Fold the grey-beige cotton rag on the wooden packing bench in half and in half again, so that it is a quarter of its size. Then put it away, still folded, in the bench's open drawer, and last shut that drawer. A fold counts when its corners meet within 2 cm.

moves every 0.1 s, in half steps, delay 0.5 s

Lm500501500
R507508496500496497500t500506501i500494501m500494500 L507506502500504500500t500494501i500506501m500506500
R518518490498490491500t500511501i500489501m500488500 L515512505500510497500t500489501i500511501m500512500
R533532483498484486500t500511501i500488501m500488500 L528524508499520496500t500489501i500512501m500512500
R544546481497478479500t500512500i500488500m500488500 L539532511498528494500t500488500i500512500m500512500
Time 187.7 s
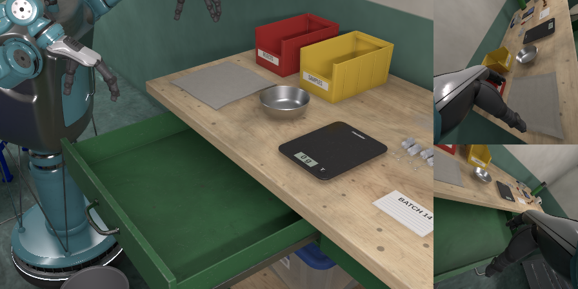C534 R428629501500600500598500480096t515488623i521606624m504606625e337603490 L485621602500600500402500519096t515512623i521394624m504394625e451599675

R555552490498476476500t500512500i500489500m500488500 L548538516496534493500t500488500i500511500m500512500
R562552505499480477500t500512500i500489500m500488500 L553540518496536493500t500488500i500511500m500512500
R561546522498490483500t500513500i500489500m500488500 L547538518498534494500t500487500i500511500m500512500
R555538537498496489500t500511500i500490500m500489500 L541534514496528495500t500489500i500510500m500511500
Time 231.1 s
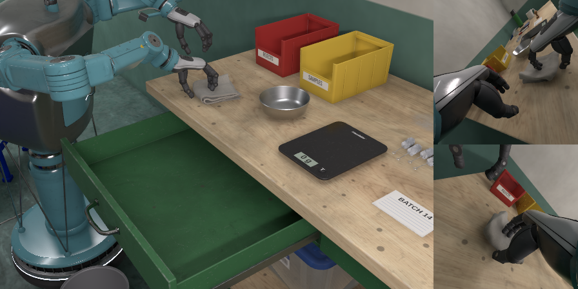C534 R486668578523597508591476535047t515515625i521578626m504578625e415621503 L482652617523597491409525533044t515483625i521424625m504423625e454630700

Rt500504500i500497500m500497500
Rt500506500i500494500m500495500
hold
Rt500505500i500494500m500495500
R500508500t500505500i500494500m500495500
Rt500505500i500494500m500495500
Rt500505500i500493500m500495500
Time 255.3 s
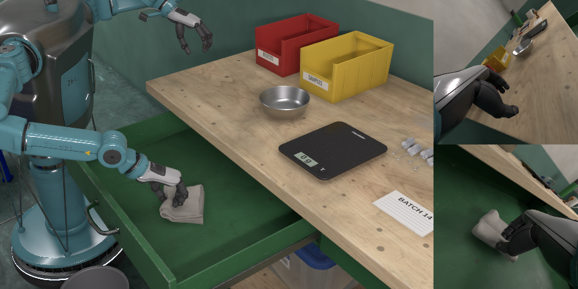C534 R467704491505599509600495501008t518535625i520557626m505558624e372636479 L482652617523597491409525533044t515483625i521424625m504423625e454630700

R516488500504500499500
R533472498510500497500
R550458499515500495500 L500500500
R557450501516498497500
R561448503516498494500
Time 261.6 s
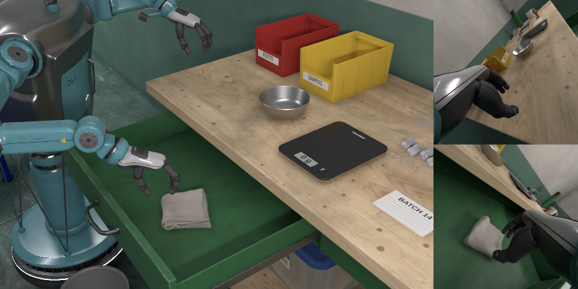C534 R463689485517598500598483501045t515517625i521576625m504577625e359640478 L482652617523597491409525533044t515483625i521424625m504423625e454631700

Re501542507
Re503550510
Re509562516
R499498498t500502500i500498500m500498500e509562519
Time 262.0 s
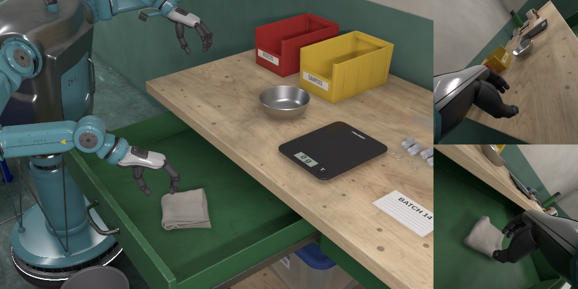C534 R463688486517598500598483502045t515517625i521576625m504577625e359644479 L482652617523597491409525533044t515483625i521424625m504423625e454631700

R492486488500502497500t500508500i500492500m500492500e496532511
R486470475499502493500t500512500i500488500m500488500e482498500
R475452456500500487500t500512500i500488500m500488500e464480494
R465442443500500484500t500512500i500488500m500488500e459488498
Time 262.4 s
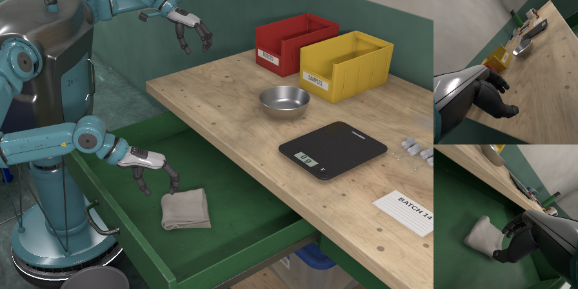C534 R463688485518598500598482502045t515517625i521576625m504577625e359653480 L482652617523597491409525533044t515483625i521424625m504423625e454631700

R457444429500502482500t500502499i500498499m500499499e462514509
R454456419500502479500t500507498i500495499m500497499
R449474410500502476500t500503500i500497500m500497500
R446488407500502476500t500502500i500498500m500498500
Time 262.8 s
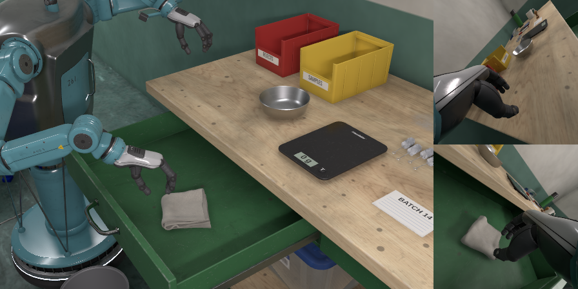C534 R462685483520598500598480501032t515523625i521570625m504570626e359660483 L482652617523597491409525533044t515483625i521424625m504423625e454631700

R443502406499502474500t500507498i500495498m500497499
R446516409499502474500t500501500i500499500m500498500
R456544424499502474500t500504499i500498500m500498500
R467572444499502474500t501507498i499495499m500497499
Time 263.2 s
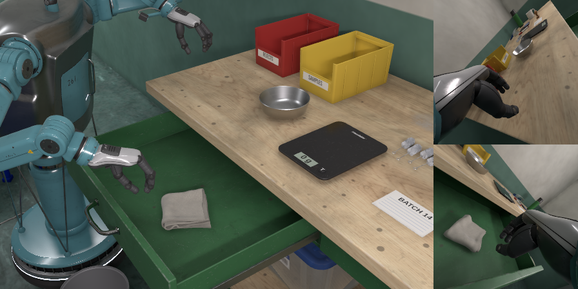C534 R454674469533594500594467500014t515532624i521561625m504562625e351662484 L482652617523597491409525533044t515483625i521424625m504423625e454631700

R481592469500502479500t500498500i500501500m500501500
R494598487498500483500t500502500i500499500m500499500
R507588502500500487500t499495502i501503501m500501501
R516572513501500492500t500500501i500499500
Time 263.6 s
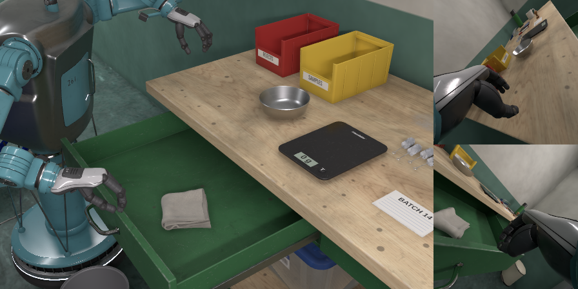C534 R443674450550587500587450499004t515538623i521556624m504558625e348672489 L482652617523597491409525533044t515483625i521424625m504423625e454631700

R525550520499502496500t500497501i500502500
R532530522i500501501
R524514516i500502501
hold
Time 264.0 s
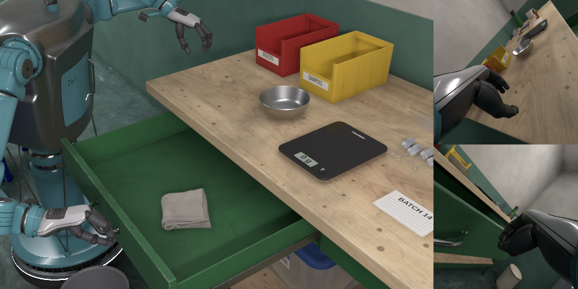C534 R438688442562578500578438499001t516540623i521555624m504557624e351683497 L482652617523597491409525533044t515483625i521424625m504423625e454631700

hold
hold
R516500513
R531500521
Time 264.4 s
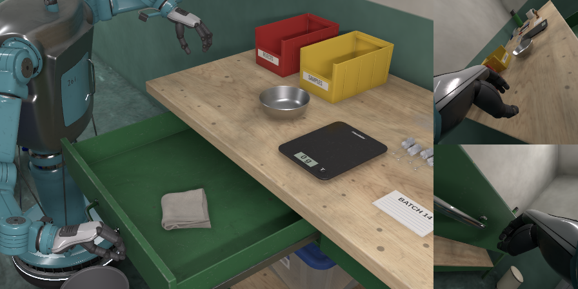C534 R443702445567574499574433499005t515537624i521557625m504557625e355689502 L482652617523597491409525533044t515483625i521424625m504423625e454631700

R542504530502498499500i501505501
R544504533500498497500i501507502
R555504540499500490500i501508502
R569502549500500484500i501507502
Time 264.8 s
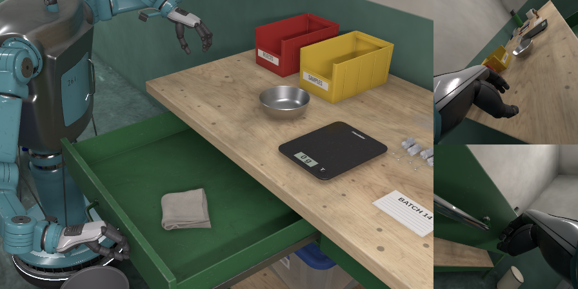C534 R445702446567574499574433499005t515536624i521556625m504557625e356690502 L482652617523597491409525533044t515483625i521424625m504423625e454631700

R581504560499500480500i501508503
R586502563499500477500i501509503
R589502566499500477500i501510503
R589500563499500477500
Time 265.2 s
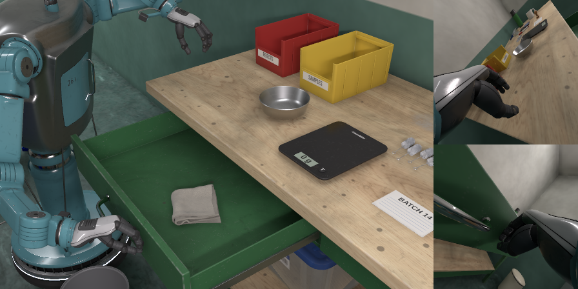C534 R451702450568574499574432498004t515536624i521554624m504557625e358691504 L482652617523597491409525533044t515483625i521424625m504423625e454631700

R590500565500500476500i502510503
R590500565500500476500
R590500565499500477500
R590500565499500477500i501510502
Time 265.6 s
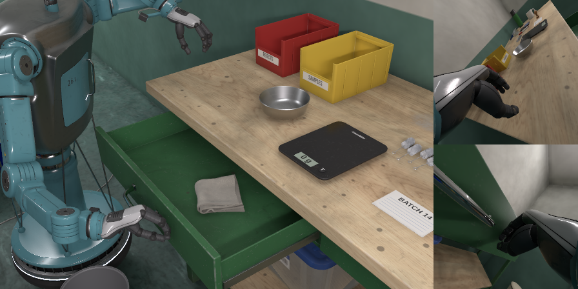C534 R468703462578563498563422498005t515536624i521555625m504557625e367697512 L482652616523597491409525533044t515483625i521424625m504423625e454631700

R590500565499500480500i501510502
R590498565500498484500
R590496565
R588496562
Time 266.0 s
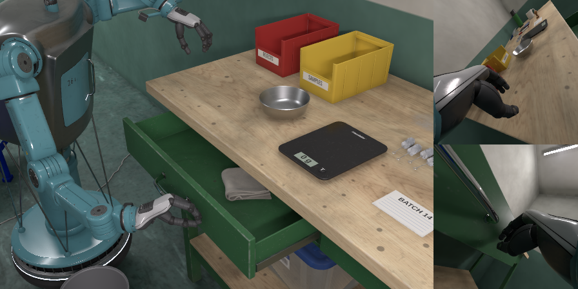C534 R484703473586551497551414498005t515536624i521556625m504557625e381700522 L482652616523597491409525533044t515483625i521424625m504423625e454631700

R573498551
R554498538i500508502
R530498522
Ri500503501
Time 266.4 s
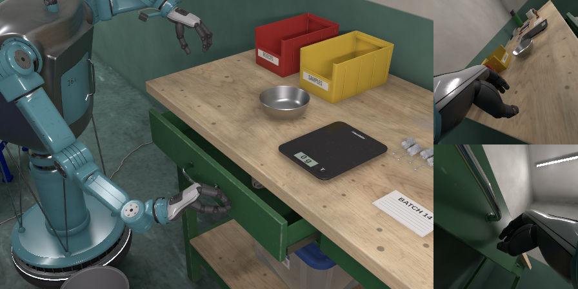C534 R504703487592538497538407498006t515536624i521558625m504557625e397697531 L482652616523597491409525533044t515483625i521424625m504423625e454631700

Ri500501501
Ri500500501
Ri500499500
R504500502
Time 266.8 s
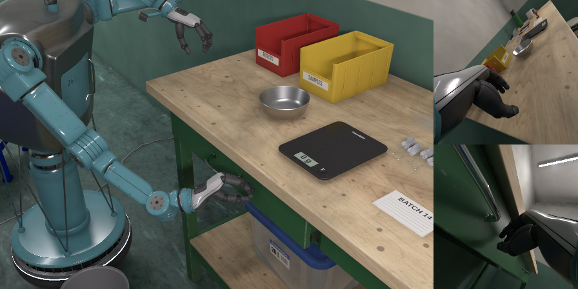C534 R517703495593538498538407498008t515536624i522562626m504557625e408690534 L482652617523597491409525533044t515483625i521424625m504423625e454631700

R507502505i500499499
R510502505i500499499
R512504508
R513504510i501500500
R512502511
R512502511
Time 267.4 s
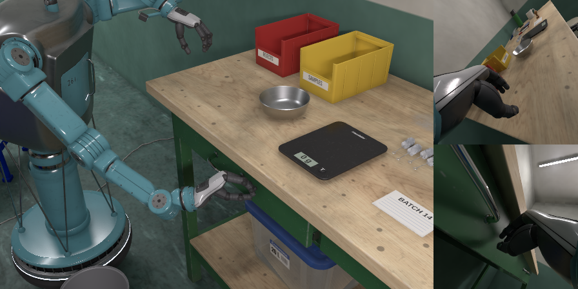C534 R518702496593538498538407499007t515536624i521560627m504557625e409690535 L482652617523597491409525533044t515483625i521424625m504423625e454631700

R511502509
R511502509500500500500
R511502506i500500501
R511500506
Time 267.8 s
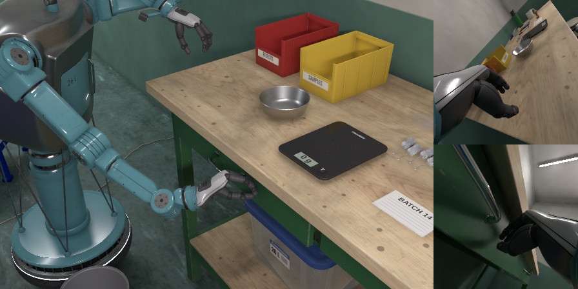C534 R520702497593537497537407498006t515536624i521558625m504557625e410688534 L482652617523597491409525533044t515483625i521424625m504423625e454631700

R510500505
R509500508i500501500
R513502510
R515504511i500504500
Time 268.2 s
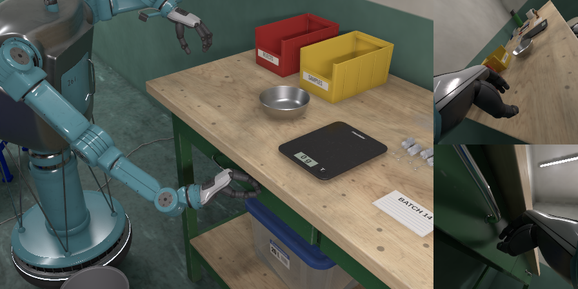C534 R522703499593538498538407498006t515536624i521558625m504557625e412687535 L482652617523597491409525533044t515483625i521424625m504423625e454631700

R515506514
R517508517i501508502
R501502502500500500500i502510504
hold
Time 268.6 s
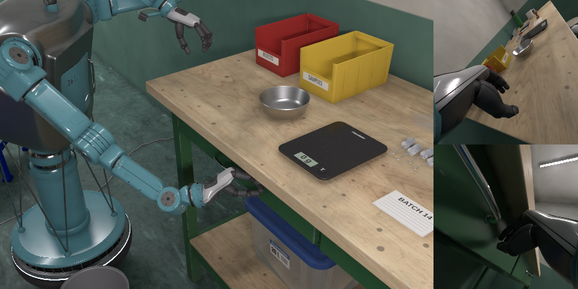C534 R523702500593537497537407498005t515536624i521555625m504557625e414685534 L482652617523597491409525533044t515483625i521424625m504423625e454631700

Ri502512504
Ri501512504
Ri501513504
Ri501513504
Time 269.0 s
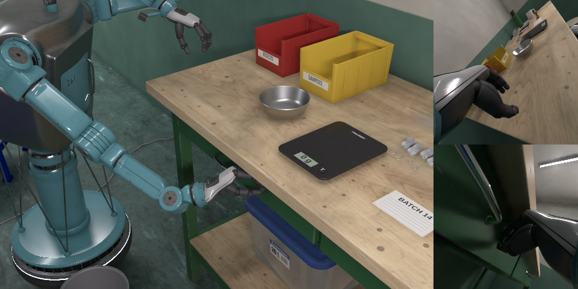C534 R525701500593537497537407498002t515536624i520550622m504557625e415684534 L482651616523597491409525533044t515483625i521424625m504423625e454631700

R503498500t500497500i501517503m500503500
R485496489t500491500i501525503m500509500
R465492475t500488500i501529501m500512500
R443492462
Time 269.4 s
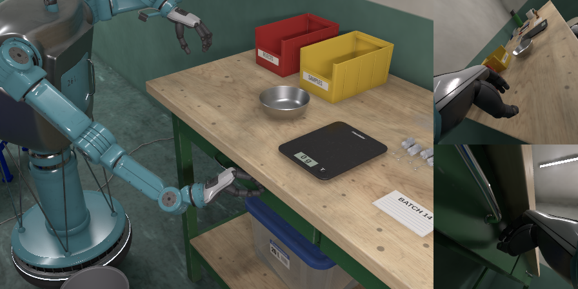C534 R524702499593537497537407498004t515536624i521553624m504557625e414685534 L482652617523597491409525533044t515483625i521424625m504423625e454631700

R431492451i499498498
R437494457i499489499
R454494468i499488500
R476496484
R491498492
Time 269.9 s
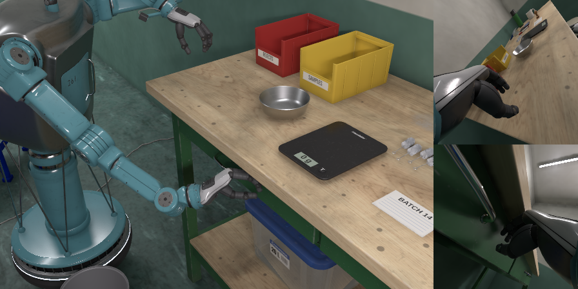C534 R521701497593537497537407498026t515529624i522575627m504565625e411688535 L482652617523597491409525533044t515483625i521424625m504423625e454631700

hold
hold
hold
hold
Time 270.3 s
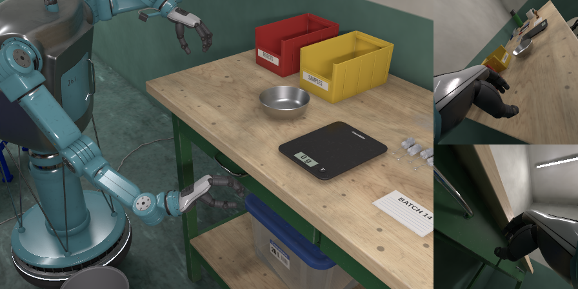C534 R508700489593537497537407498032t515524624i521572625m504570625e402695533 L482652617523597491409525533044t515483625i521424625m504423625e454631700

hold
hold
hold
hold
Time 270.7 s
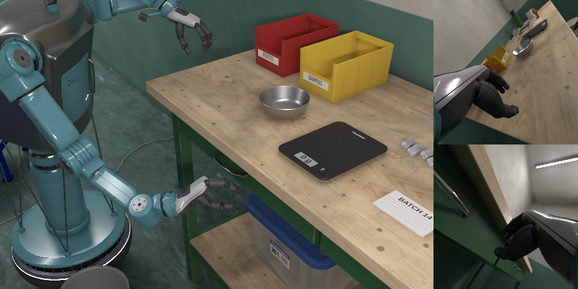C534 R507700488593537497537407498031t515524624i521569626m504570625e401695533 L482652617523597491409525533044t515483625i521424625m504423625e454631700

hold
hold
hold
hold
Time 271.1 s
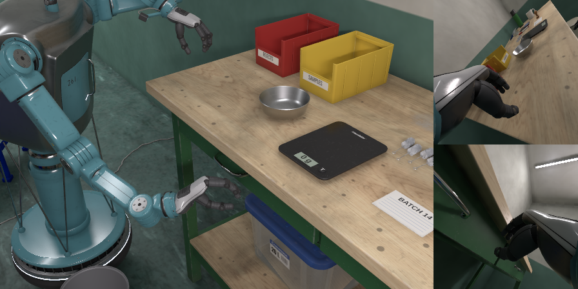C534 R507700488593537497537407498031t515524624i521569626m504570625e401695533 L482652617523597491409525533044t515483625i521424625m504423625e454631700

hold
hold
hold
hold
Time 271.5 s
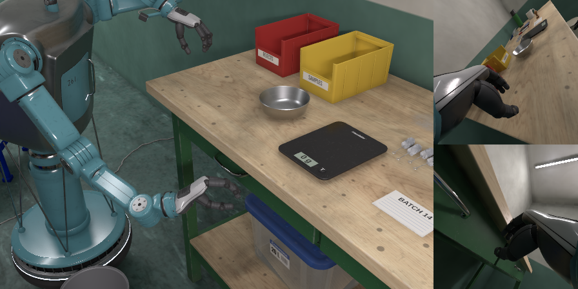C534 R507700488593537497537407498031t515524624i521569626m504570625e401695533 L482652617523597491409525533044t515483625i521424625m504423625e454631700

done
